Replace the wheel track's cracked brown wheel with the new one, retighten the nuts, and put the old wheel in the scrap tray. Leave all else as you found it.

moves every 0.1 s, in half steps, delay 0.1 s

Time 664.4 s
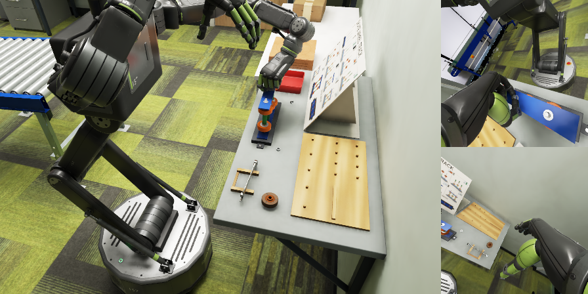C542 R500580428500600500596500473096t515488623i521606624m504606625r487607622l472604602e445570376 L536665506500600498589501546002t518466606i519443607m506455562r490457556l478459551e508612571

L492498499504618499500e525472411
L494498501504618499500e518452418
L493496503504614499500t500494498i501505498e509444433
L495496503504576499500t500498499i501502499
Lt500501500i500499500
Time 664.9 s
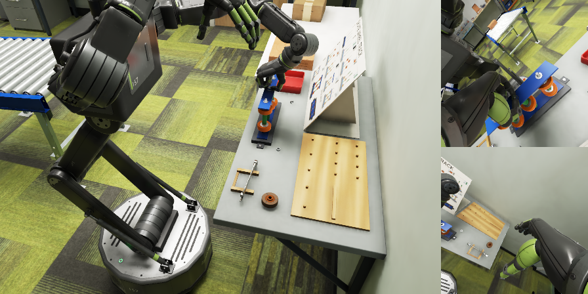C542 R500580428500600500596500473096t515488623i521606624m504606625r487607622l472604602e445570376 L535665506499600499585500447002t519466606i519443607m506455562r490457556l478459551e514603550

L498498502502506498500t499503500i499497500
Lt499505500i499495500
Lt499506501i499493500m500501505r500501502l500501501
Lt499503500i499495500m500502507r500502506l501502505
Lt499500500m500502508r500502504l500501504
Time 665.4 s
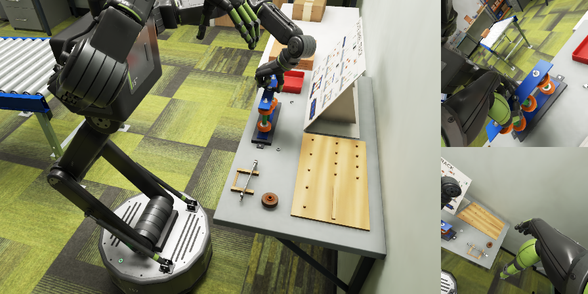C542 R500580428500600500596500473096t515488623i521606624m504606625r487607622l472604602e445570376 L535665506499600499582500442011t518472607i518436607m506456565r490457557l478459551e514601549

L498496502m500500506r500502506l501501506
L498490502m500499505r500501505
L498484502r500501505l501501504
L498474500r500500502l500500502e499484496
L498470500r500500501e499482494
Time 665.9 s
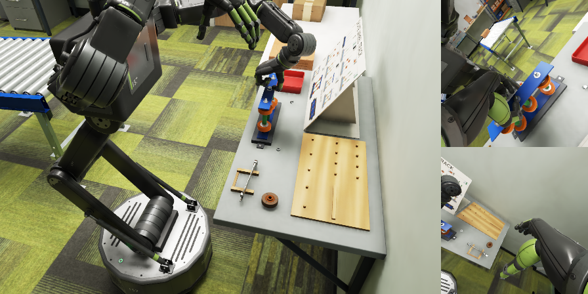C542 R500580428500600500596500473096t515488623i521606624m504606625r487607622l472604602e445570376 L535663506500600500582500442011t517471606i517435607m506457574r490460565l479461559e514601549

L498478500
hold
hold
hold
L500500502500456500500
L500502500500414500500e497514530
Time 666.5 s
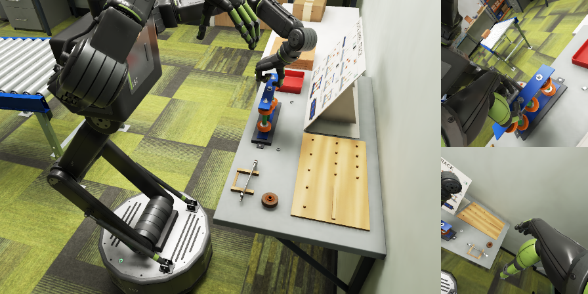C542 R500580428500600500596500473096t515488623i521606624m504606625r487607622l472604602e445570376 L535659506500600500582500442011t517471606i517435607m506456574r490460566l479461559e514598549

L500504500500396500500
L502504500500394500500e486504559
L502504502498394500500
L500502500498394500500
L500500500500396500500e466498582
